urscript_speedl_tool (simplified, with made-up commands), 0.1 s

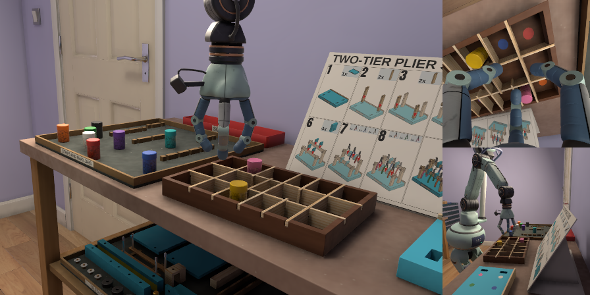R 10 185 690, 0 100 -1, 1 1 100, 46, tips 0 -31 146, 27 16 146, -27 15 146. Base. Camera 280, 1 26 97, 100 -4 0

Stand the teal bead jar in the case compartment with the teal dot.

speedl(in_tool([0.084, 0.187, 0.000, 0.00, 0.00, 0.00]), a=5)
rq_move(172)
set_thumb([0.000, 0.000, 0.000])
set_index([0.000, 0.000, 0.000])
set_middle([0.000, 0.000, 0.000])
set_base([0.000, 0.000, 0.00])
